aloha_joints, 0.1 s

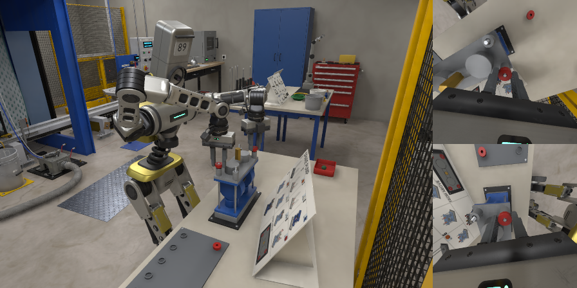R joints 138 26 -129 110 -51 67 135, 387 -109 245, 0 0 -100, -96 -27 0, 29. L joints 100 30 -84 98 -80 99 -144, 432 97 246, 0 0 -100, 54 84 0, 27. Torso joints 383. Base. Camera 877 -859 696, -51 77 -39, 83 55 -1
[1.740, 0.532, -1.468, 1.717, -1.395, 1.730, -2.506, 0.25, 2.412, 0.455, -2.251, 1.921, -0.898, 1.173, 2.362, 0.26, 0.383, 0.000, 0.000, 0.000]

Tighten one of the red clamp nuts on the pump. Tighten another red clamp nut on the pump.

[1.755, 0.534, -1.490, 1.720, -1.387, 1.714, -2.219, 0.38, 2.370, 0.480, -2.196, 1.919, -0.942, 1.216, 2.108, 0.39, 0.383, 0.000, 0.000, 0.000]
